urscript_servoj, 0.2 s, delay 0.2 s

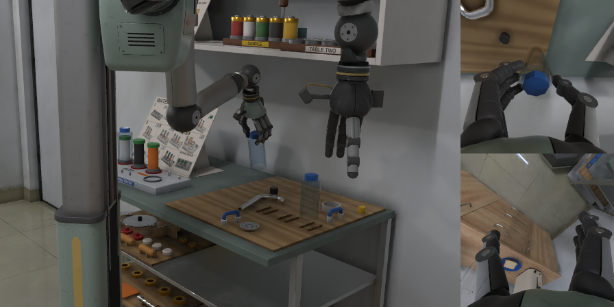R joints 116 53 -126 116 -70 7 59, 467 -301 363, 0 0 -100, 0 100 0, 126, tips 0 -75 145, 23 74 147, 0 74 147, -23 74 147. L joints 0 2 62 108 -20 -92 -85, 300 635 207, 12 29 -95, -74 66 11, 53, tips 0 34 145, 23 -29 146, 0 -37 147, -23 -31 146. Torso joints 946. Base. Camera 288 -1331 614, -4 97 -23, 100 4 2
servoj([2.0275, 0.9290, -2.2072, 2.0215, -1.2230, 0.1286, 1.0295]) # right
rq_move(0) # right
set_thumb([0.000, -0.075, 0.145]) # right
set_index([0.023, 0.074, 0.147]) # right
set_middle([0.000, 0.074, 0.147]) # right
set_ring([-0.023, 0.074, 0.147]) # right
servoj([-0.0044, 0.0407, 1.0813, 1.8914, -0.3429, -1.6055, -1.4823]) # left
rq_move(147) # left
set_thumb([0.000, 0.034, 0.145]) # left
set_index([0.023, -0.029, 0.146]) # left
set_middle([0.000, -0.037, 0.147]) # left
set_ring([-0.023, -0.031, 0.146]) # left
set_torso([0.946])
set_base([0.000, 0.000, 0.0000])

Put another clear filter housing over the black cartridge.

servoj([2.0270, 0.9285, -2.2073, 2.0205, -1.2226, 0.1286, 1.0289]) # right
servoj([-0.0960, 0.0131, 1.1499, 1.9718, -0.1109, -1.5701, -1.1371]) # left
rq_move(177) # left
set_thumb([0.000, 0.020, 0.141]) # left
set_index([0.023, -0.025, 0.145]) # left
set_middle([0.000, -0.023, 0.145]) # left
set_ring([-0.023, -0.024, 0.145]) # left
